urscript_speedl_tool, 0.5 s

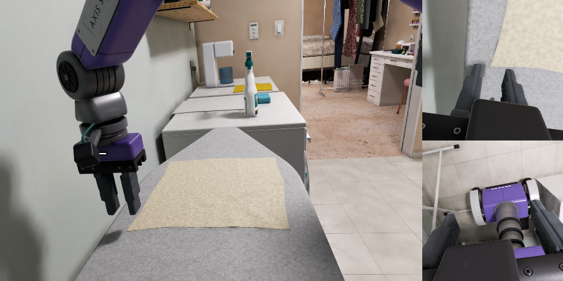R 439 113 513, 0 100 0, 100 0 -10, 94. L -176 255 404, 0 100 0, 99 0 -11, 28. Camera 1185, -3 35 94, 100 10 0

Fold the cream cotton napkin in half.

speedl(in_tool([0.000, 0.000, 0.000, 0.00, 0.00, 0.00]), a=5) # right
rq_move(0) # right
speedl(in_tool([0.001, 0.010, 0.021, -0.03, 0.01, 0.07]), a=5) # left
rq_move(177) # left
